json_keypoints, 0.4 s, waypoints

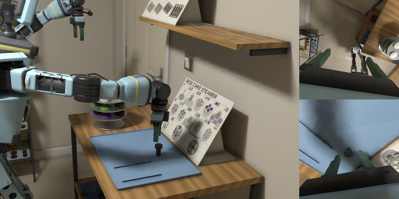R 550 -517 92, -2 1 -100, 63 77 0, 56. L 481 309 403, 0 0 -100, 0 -100 0, 110. Base. Camera -163 -1718 725, 46 83 -32, 88 -48 2
{"right": {"points": [551.6, -518.2, 212.0, 525.6, -546.0, 92.0, 574.0, -487.0, 92.1]}, "left": {"points": [480.7, 309.5, 523.5, 480.9, 244.3, 403.6, 480.9, 374.3, 403.4]}, "base": [0.0, 0.0, 0.000]}

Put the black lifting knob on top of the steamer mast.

{"right": {"points": [553.4, -527.0, 201.0, 530.2, -556.7, 80.8, 576.5, -496.0, 81.2]}, "left": {"points": [480.8, 309.7, 523.4, 481.0, 244.5, 403.5, 480.9, 374.5, 403.3]}, "base": [0.0, -0.1, 0.000]}
